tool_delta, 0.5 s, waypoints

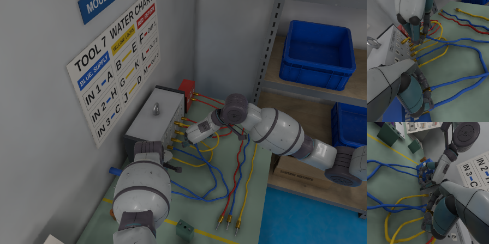R 37 854 696, -19 89 42, -91 0 -41, 1, tips 27 42 133, 29 71 136, 9 56 78. L -89 920 564, -12 97 -19, -22 -21 -95, 1, tips 25 -42 134, 27 -70 136, 8 -56 78. Base. Camera 961, 0 73 68, 100 0 0

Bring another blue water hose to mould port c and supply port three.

R501500500500500500499t501513493i501487492m500500500 L493499494516488498499t500501500i500500500m500500500 B500500500
